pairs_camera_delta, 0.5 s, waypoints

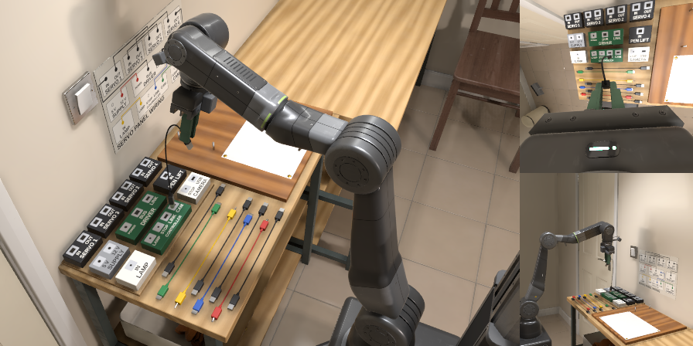R -153 -83 1109, -22 77 60, 35 -52 78, 14. Base. Camera 1045, 1 -69 -72

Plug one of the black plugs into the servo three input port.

position x=-2 y=+1 z=-1 rotation rx=-0.5 ry=+0.0 rz=+0.7 grip=-14 | base forward=+0 left=+0 turn_left=+0.0
